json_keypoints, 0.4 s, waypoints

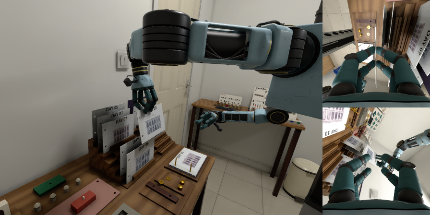R 390 67 173, -28 96 8, -51 -22 83, 23, tips 18 -20 131, 19 20 131, -19 20 131, -19 -20 131. L 408 392 269, -24 -12 -96, 87 41 -27, 0, tips 18 4 130, 19 -6 130, -19 -6 130, -19 5 130. Base. Camera -101 684 454, 78 -56 -28, -56 -83 8
{"right": {"points": [424.1, -47.4, 163.5, 401.5, 72.2, 155.1, 379.1, 62.6, 191.0], "thumb": [18.4, -19.8, 131.2], "index": [18.6, 19.7, 131.2], "middle": [-18.6, 19.7, 131.0], "ring": [-18.6, -19.8, 131.1]}, "left": {"points": [437.6, 405.5, 384.1, 417.1, 395.8, 265.8, 399.6, 387.6, 271.2], "thumb": [18.3, 4.4, 129.8], "index": [18.6, -6.5, 130.5], "middle": [-18.6, -6.1, 130.2], "ring": [-18.6, 4.9, 129.7]}, "base": [0.0, 0.0, 0.000]}

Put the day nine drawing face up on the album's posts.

{"right": {"points": [426.4, -45.9, 164.6, 402.8, 73.6, 158.6, 380.2, 63.0, 194.3], "thumb": [18.4, -19.6, 131.0], "index": [18.6, 20.0, 131.2], "middle": [-18.6, 20.0, 131.1], "ring": [-18.6, -20.0, 131.2]}, "left": {"points": [453.3, 313.4, 317.4, 385.1, 281.4, 223.5, 371.9, 275.2, 237.2], "thumb": [18.3, -24.9, 108.1], "index": [18.6, 34.8, 93.0], "middle": [-18.6, 34.5, 93.0], "ring": [-18.6, -33.9, 94.6]}}
